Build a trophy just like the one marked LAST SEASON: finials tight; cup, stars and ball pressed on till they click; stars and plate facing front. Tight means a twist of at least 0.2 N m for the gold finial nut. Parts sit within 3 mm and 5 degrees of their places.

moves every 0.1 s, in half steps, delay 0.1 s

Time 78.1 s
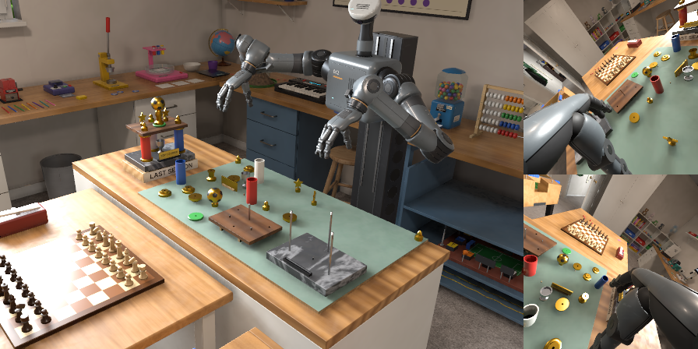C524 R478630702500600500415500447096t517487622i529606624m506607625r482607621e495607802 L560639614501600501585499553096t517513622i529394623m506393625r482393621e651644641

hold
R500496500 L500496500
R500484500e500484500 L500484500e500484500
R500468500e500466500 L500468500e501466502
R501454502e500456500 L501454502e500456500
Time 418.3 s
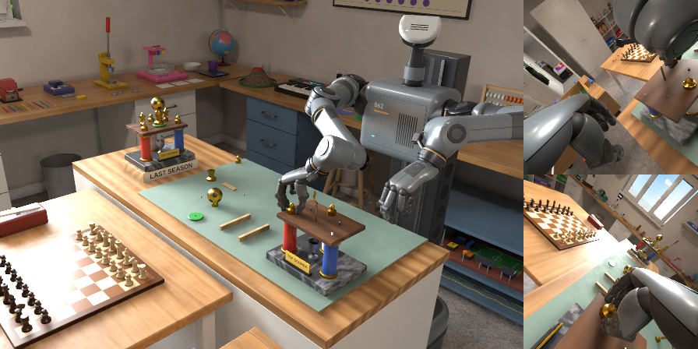C524 R523657547497600502421497562023t515524623i525566624m506561624r487542557e548604622 L583638505500600501588500547035t517479623i526428624m506428624r487460566e690591544

hold
Rm500501500
Rm500502500r500500502
Rt501501500i500501500m500505500r500499505
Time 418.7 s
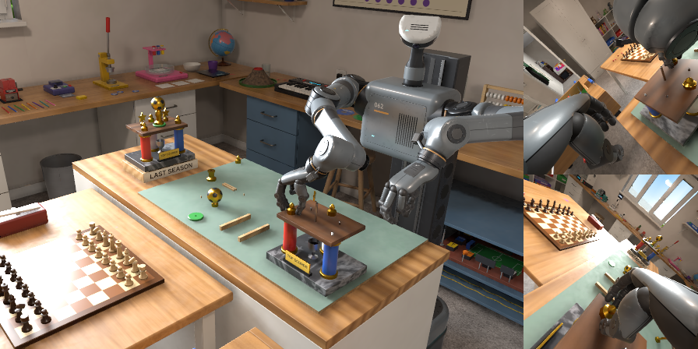C524 R523657547497600502421497561027t515523623i525568624m506565624r487542557e548604622 L583638505500600501588500547035t517479623i526428624m506428624r487460566e690591544

Rr500499505
Ri500501501m500503501r500499505
Rr500500504
Ri500501500r500500503
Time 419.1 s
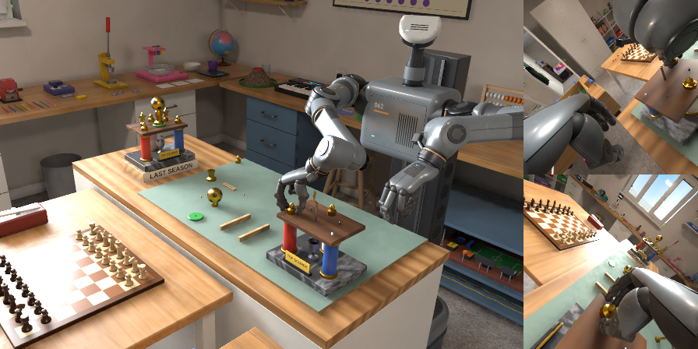C524 R523657547497600502421497561029t516523623i526569625m506570624r487540563e548604622 L583638505500600501588500547035t517479623i526428624m506428624r487460566e690591544

Rr500500502
R500500500500480500500
R500500500500446500500
R498500501500424500500e423466558
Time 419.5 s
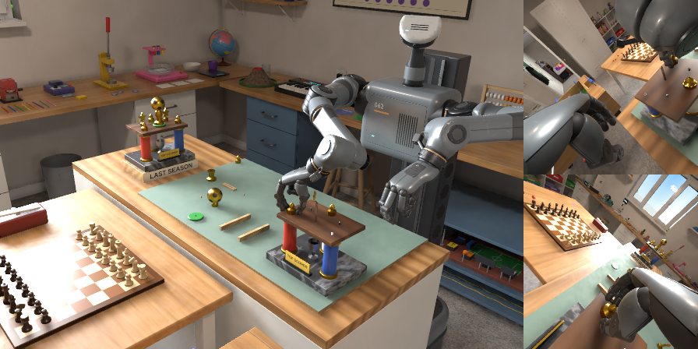C524 R523657546497600502414496552030t516524623i526570624m506570625r487540566e546603623 L583638505500600501588500547035t517479623i526428624m506428624r487460566e690591544

R498500504499414498500
R499500503499406498500
R500500500499402498500t501500501e433478580
R500500500500402500500
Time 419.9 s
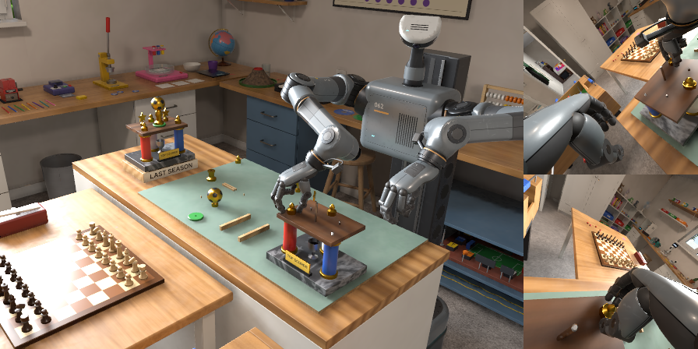C524 R523657546497600499403497477030t517524623i526570624m506570625r487540566e526595642 L583638505500600501588500547035t517479623i526428624m506428624r487460566e690591544

R498500501500402500500e449494579
R498500501499402498500
R497502499499402498500t499499500e467502565
R497502499499404498500
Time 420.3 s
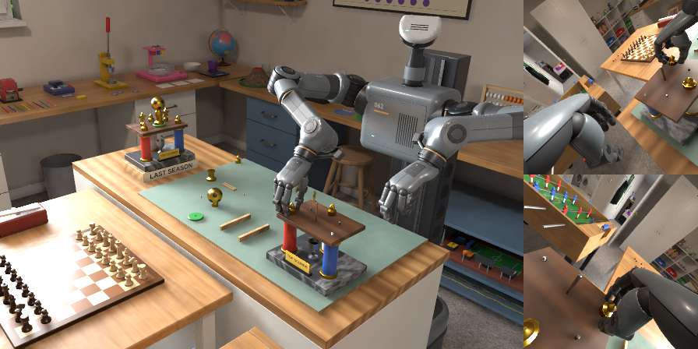C524 R523657547498600498445497417029t518524624i526570624m506570625r487540566e517594657 L583638505500600501588500547035t517479623i526428624m506428624r487460566e690591544

R497500499499412498500e488496532
R496500498499422498500t499499499
R496500498499428498500
R498500497500428500500
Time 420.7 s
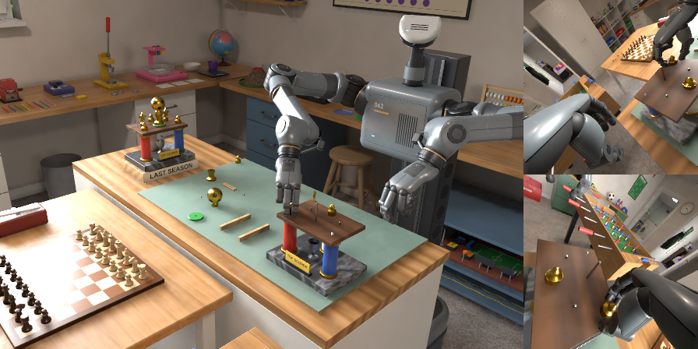C524 R523657547499600498504498400030t517523623i526570624m506570625r487540566e515595662 L583638505500600501588500547035t517479623i526428624m506428624r487460566e690591544

R501500497500428500500r500500501e499556481
R499498498500420500500e506584462
R497500499502408499500
R497502499502410499500t500501501
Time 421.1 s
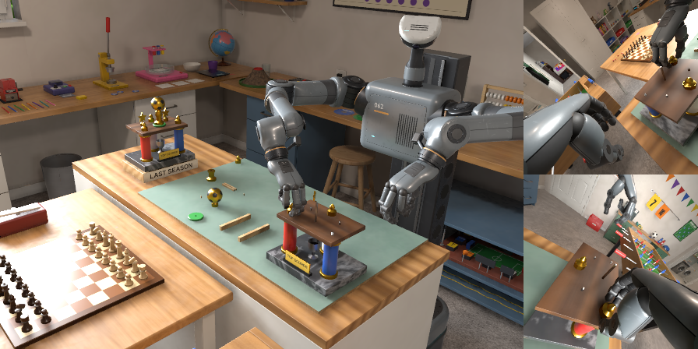C524 R523657546500600498553498415030t517523623i526570624m506570625r487540566e515606657 L583638505500600501588500547035t517479623i526428624m506428624r487460566e690591544

R502500499500422500500
R502500499500432500500
R503500501500456500500
hold
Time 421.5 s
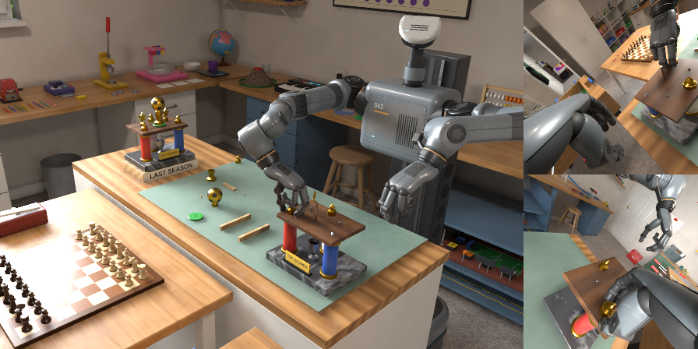C524 R523657546503600498590497457030t517523624i526570624m506570625r487540566e526611639 L583638505500600501588500547035t517479623i526428624m506428624r487460566e690591544

Rt500501499
R498502501503500501500t500505499i500499500m500497500
Rt500506500i500496501m500495500
R502500499501500502500i500496500m500495500
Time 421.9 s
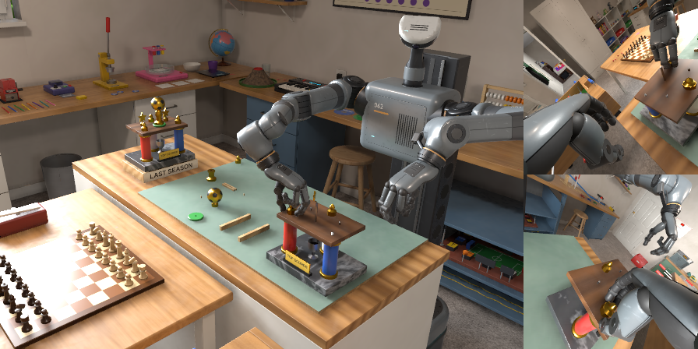C524 R523657546503600499592497460028t516524623i526569624m506568625r487540566e529610636 L583638505500600501588500547035t517479623i526428624m506428624r487460566e690591544

Rt500505500i500495500m500494500
Rt500506500i499494500m500494500
Rt500501500i500499500m500497500
Rt502514496i500494498m500494497r500500499
Rt504529489i499487495m500488493r500500497
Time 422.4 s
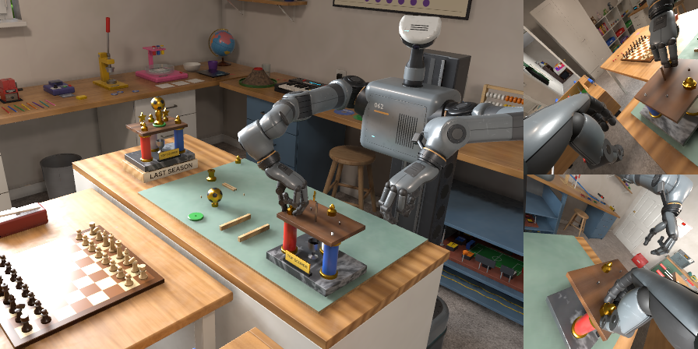C524 R523657546502600499592498460020t516527624i525565625m506562626r487540566e529610636 L583638505500600501588500547035t517479623i526428624m506428624r487460566e690591544

R497502499500504500500t505540481i498481493m500482490
R497500499500526500500t505538482r500500497
R499500498498554501500t505538482i498480492m500482491r500500497
R498500501498572501500r500500497
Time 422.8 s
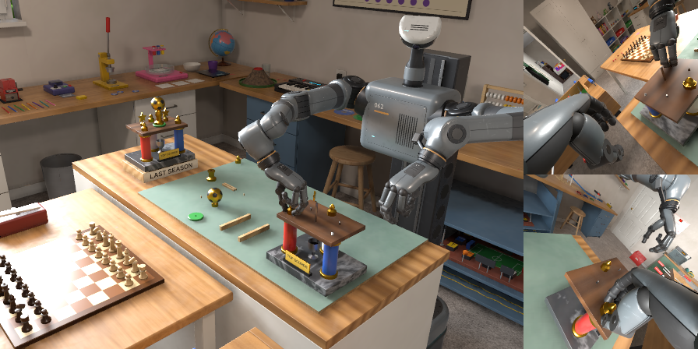C524 R523657546501600499585499447016t516531623i525564625m506561624r487540563e523611644 L583638505500600501588500547035t517479623i526428624m506428624r487460566e690591544

R497500499500582500500r500500497
R497500499500588500500
R497500499498588501500r500501497
R497502499497584499500
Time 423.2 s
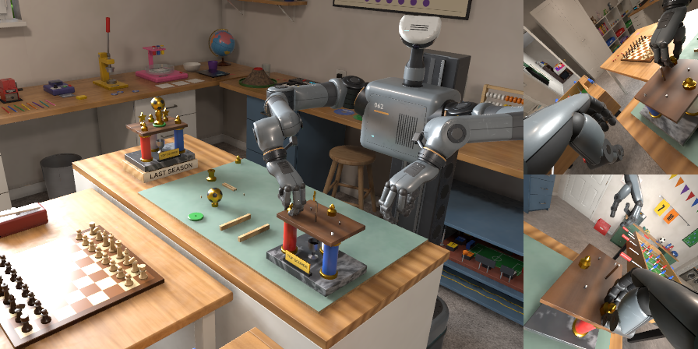C524 R523657546500600499538499407016t516531623i525564624m506562624r487541559e514608660 L583638505500600501588500547035t517479623i526428624m506428624r487460566e690591544

R497502499497582499500e491494525
R497502499500584500500t506538482r500501499
R497502499500586500500
R494502499500590500500
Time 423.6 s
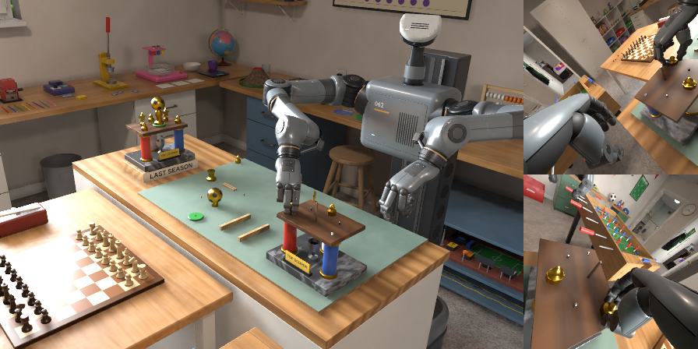C524 R523657547499600498484498401016t515530623i525564624m506561624r487542557e513607662 L583638505500600501588500547035t517479623i526428624m506428624r487460566e690590544

R494502499500592500500
R494502499498592501500
R494502499498594501500
R493500500501590502500e540500430
